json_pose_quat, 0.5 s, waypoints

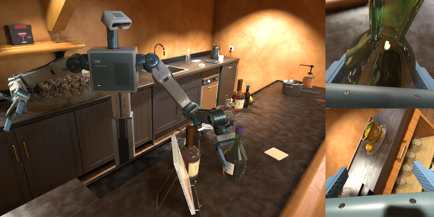R 581 -395 199, 93 25 -27, -4 -66 -75, 110. L 743 608 75, 70 27 -67, 36 -93 0, 95. Camera 1561 272 662, -92 3 -38, 3 100 0
{"right": {"position": [0.581, -0.395, 0.199], "rotation": [0.332, -0.757, 0.246, -0.506], "gripper": 0.110}, "left": {"position": [0.743, 0.608, 0.075], "rotation": [0.073, -0.898, -0.168, -0.401], "gripper": 0.095}}

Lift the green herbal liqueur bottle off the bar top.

{"right": {"position": [0.582, -0.393, 0.199], "rotation": [0.523, -0.569, 0.556, -0.307], "gripper": 0.070}, "left": {"position": [0.750, 0.587, 0.149], "rotation": [0.074, -0.898, -0.133, -0.412], "gripper": 0.085}}
